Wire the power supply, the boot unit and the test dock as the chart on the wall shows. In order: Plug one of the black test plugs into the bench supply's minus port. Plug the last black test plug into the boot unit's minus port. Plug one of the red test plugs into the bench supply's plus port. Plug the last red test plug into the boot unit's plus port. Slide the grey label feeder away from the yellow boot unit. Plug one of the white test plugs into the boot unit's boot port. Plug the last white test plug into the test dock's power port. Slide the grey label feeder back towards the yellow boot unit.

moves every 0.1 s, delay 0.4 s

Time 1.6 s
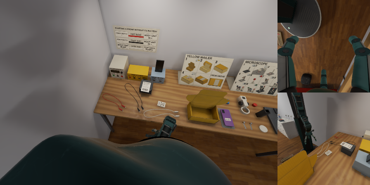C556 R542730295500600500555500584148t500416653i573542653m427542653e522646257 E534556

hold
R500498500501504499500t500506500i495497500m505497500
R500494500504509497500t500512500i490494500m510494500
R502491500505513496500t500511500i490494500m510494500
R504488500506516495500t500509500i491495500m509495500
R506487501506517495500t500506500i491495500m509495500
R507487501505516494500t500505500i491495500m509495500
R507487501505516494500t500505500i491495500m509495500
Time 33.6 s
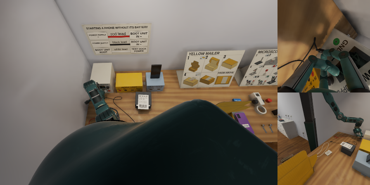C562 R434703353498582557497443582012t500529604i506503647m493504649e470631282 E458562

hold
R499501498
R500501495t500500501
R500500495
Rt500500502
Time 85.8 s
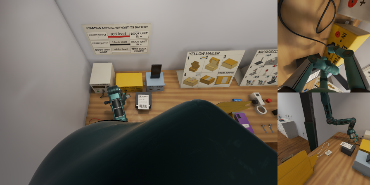C563 R477696342522579558528438574032t500529607i519511653m481511653e490643260 E458562

R495494476500518501500
R496495476500518500500
R497497475499518500500
R496498475499518501500
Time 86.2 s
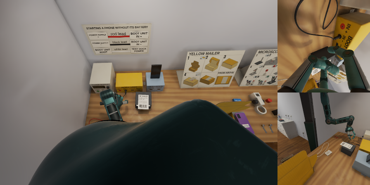C563 R476692331536579549546439564032t500529607i519511653m481511653e490644255 E458562

R496498475500518501500
R496499475500518501500
R496500475499518501500
R495501475499518500500
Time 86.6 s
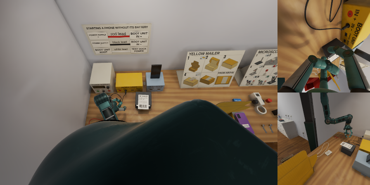C562 R474690320548580537563440549032t500529607i519511653m481511653e491645252 E458562

R495503475499518500500
R495504475500518501500
R496504475500518501500
R497505476500518501500
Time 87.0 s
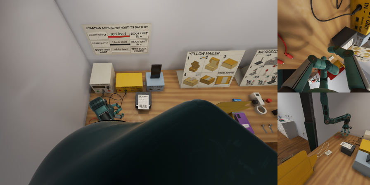C562 R473690308555580523574441531032t500529607i519511653m481511653e491645248 E458562

R497507476500518501500
R496508477500518501500
R496509478499518501500
R497510480500518501500
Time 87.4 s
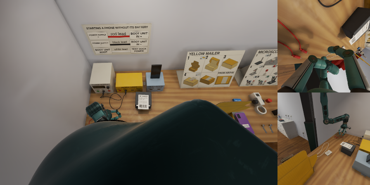C563 R471692297559581507580441509032t500529607i519511653m481511653e493646245 E458562

R497510483500517501500
R499510489500514500500
R500508495500510500500
R500504498500505501500
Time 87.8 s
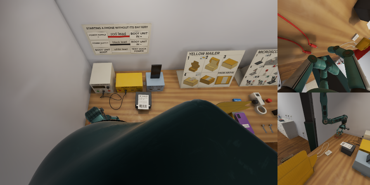C563 R469695286557581490580442487032t500529607i519511653m481511653e495646242 E458562

hold
R500500500500500500500
hold
R500501500
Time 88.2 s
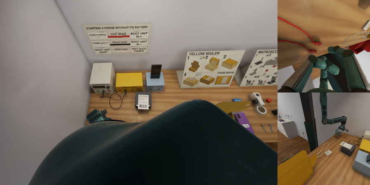C562 R468699282554582480577442472032t500529607i519511653m481511653e496646241 E458562

R499508500500500501500
R499515500
R499522501501501501500
R498525501501501502500
R499520500501501502500
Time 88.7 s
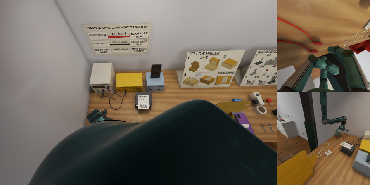C563 R468700282554582480577443472032t500529607i519511653m481511653e497646241 E458562

R500512500
R501508500
R500505500
R500503500
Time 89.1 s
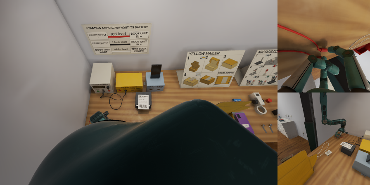C563 R468709282552583480578444470032t500529607i519511653m481511653e497646241 E458562

hold
Rm501499499
Ri499500500
Rm502499499
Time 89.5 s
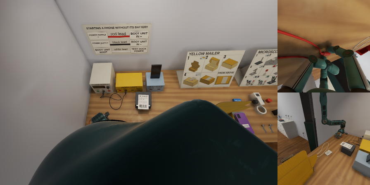C562 R468713282551583480578445470033t500529607i519511653m481511653e497646241 E458562

hold
R499502500500500501500i499499499m501500500
Rm500500501
Ri498499499m499500501
hold
Ri499500501m498501502
Ri493496501m507496501
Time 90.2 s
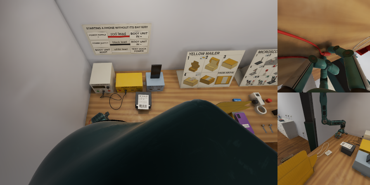C562 R468713282551584480578445470032t500529607i519511652m482510652e497646241 E458562

Ri489494497m511494497
Ri490494496
Ri492495495m509494495
Ri501500500m504497498
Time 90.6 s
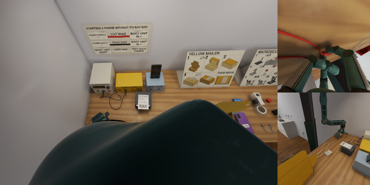C562 R467713282551584480578445470031t500529607i518510652m481511652e497646241 E458562

Ri505502502m501497499
Ri506502503m500497500
Ri506501503m499497500
Rt500500497i507501502m498496500
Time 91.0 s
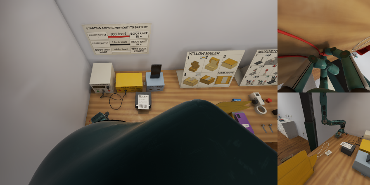C562 R467712282551584480578445470022t500529607i510506650m485508652e496646241 E458562

Ri508501503m497496501
Ri508501503m496496501
Ri506499502m496496501
Ri505499501m495495501
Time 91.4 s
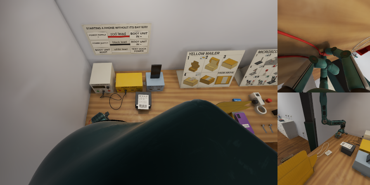C562 R467712282551584480578445470024t500529607i512507651m485509652e497646241 E458562

Rt500500501i493496501m507496501
Ri486492492m514492492
Rt500500502
Rt500500502i490494493m511493492
Ri496497497m507495496
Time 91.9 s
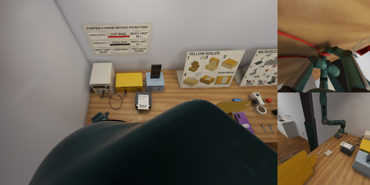C562 R467712282551584480578445470028t500529604i516509652m484509652e496646241 E458562

Ri497497498m506495497
Ri497497499m505495497
Rt500500498i498497499m504495498
Rt500499497i499497499m503494498
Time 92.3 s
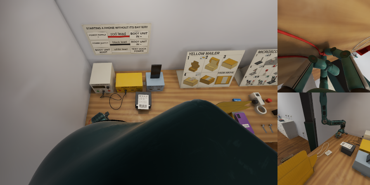C562 R467713282551584480578445470021t500529606i510506650m488507650e497646241 E458562

Ri499497499m502494498
Ri500497500m502494499
Ri501497500m501494499
R500502500i501497501m500494499
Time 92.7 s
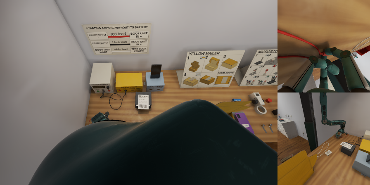C562 R467713282551584480578445470021t500529605i511506650m488507650e497646241 E458562

Rt500501501i502497500m499494499
R500499500t500501502i503497501m499493499
R500496500t500501502i504497501m498493499
R500490500i501496500m500493499
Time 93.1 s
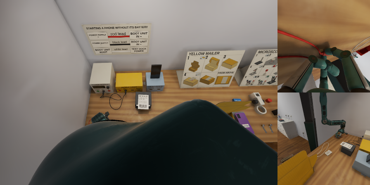C562 R467712282551584480578445470021t500528604i511506650m487507651e497646241 E458562

R500486500500499500500t500499498i499495499m500493499
R499486501500494500500t500499497i488493493m510494494
R498489504500488500500m509495495
R496489509500484500500
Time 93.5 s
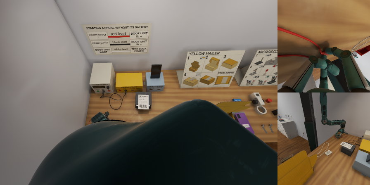C563 R468711282551584480578445470022t500529606i513507651m488507650e497646240 E458562

R494489514500482500500
R493490518500482500500t500500501
R494491519500482500500t500500502
R495492519500482500500t500501502
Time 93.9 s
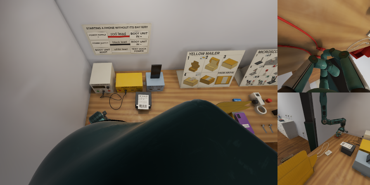C562 R467706283553584487581446480012t500529603i506504648m494504647e497646240 E458562

R495493519500482500500t500501502
R494493520500482500500
R493493520500483500500t500499498
R493494520500483500500
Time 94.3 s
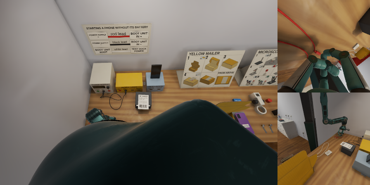C563 R464701292554584502584446503012t500529604i506504648m494504647e494646243 E458562

R494495520500482500500
R494495520499482500500
R494495519499482500500
R494495520500482501500t500500501
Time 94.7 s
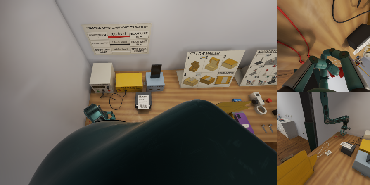C563 R461698301551584516580446525013t500529604i506504648m494504647e491646247 E458562

R494495521500482501500t500501501
R495496521500482500500t500501502
R495496521500482500500t500501502
R495497521500482500500t500500501
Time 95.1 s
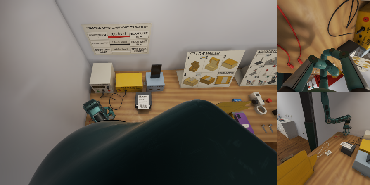C563 R459696310545585529570447547012t500528603i506504648m494504647e488645251 E458562

R495497520500482500500t500499498
R495497520500482500500t500499497
R494498521500482500500
R495498521500483500500
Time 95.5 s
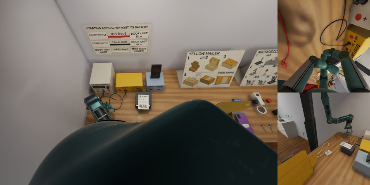C563 R456694320534585540555447565013t500529606i506504648m494504647e486644255 E458562

R495498521500482500500
R495498521500482500500t500500501
R495498520500482500500t500501502
R496499519500482500500
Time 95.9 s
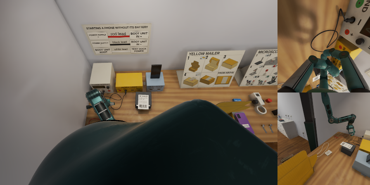C562 R453693329522585548535447577012t500528603i506504648m494504647e484643260 E458562

R496499517500483500500t500501502
R497499512500486500500t500500501
R499500508500490500500t500499498
R500500504500495500500
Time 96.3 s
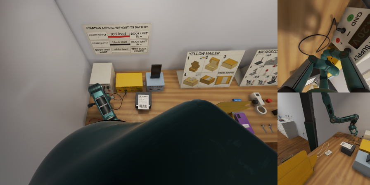C563 R451692338508585552513448584013t500529604i506504648m494504647e482641266 E458562

hold
hold
hold
Rt500500502i495497497
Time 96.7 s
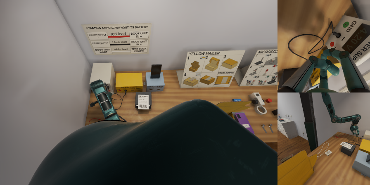C563 R449692343498585552497448585013t500529604i506504648m494504647e481639270 E458562

Rt500492517i504503502m495503503
Rt500462544i527516510m473516510
Rt500427550i545526510m448530509
Rt500409532i556532503m443533502
Rt500426507i544525495m457525495
Rt500457495
